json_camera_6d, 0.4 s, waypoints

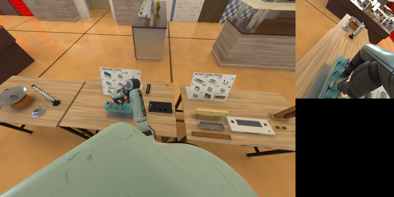R -224 37 802, -4 57 82, -98 -17 7, 0, tips 20 43 148, 22 68 150, 8 54 76, -14 52 67. Base. Head 53 55. Camera 902, 0 -57 -82
{"arm": {"position": [-0.224, 0.037, 0.802], "rotation": [-0.179, 0.805, -0.565, -0.983, -0.170, 0.068], "gripper": 0.000, "thumb": [0.020, 0.043, 0.148], "index": [0.022, 0.068, 0.150], "middle": [0.008, 0.054, 0.076], "ring": [-0.014, 0.052, 0.067]}, "base": [0.000, 0.000, 0.000], "head": [0.926, 0.960]}

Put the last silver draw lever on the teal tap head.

{"arm": {"position": [-0.224, 0.042, 0.808], "rotation": [-0.179, 0.811, -0.557, -0.983, -0.166, 0.074], "gripper": 0.000, "thumb": [0.023, 0.061, 0.142], "index": [0.025, 0.050, 0.143], "middle": [0.008, 0.054, 0.076], "ring": [-0.014, 0.052, 0.067]}, "base": [0.000, 0.000, 0.000], "head": [0.924, 0.960]}
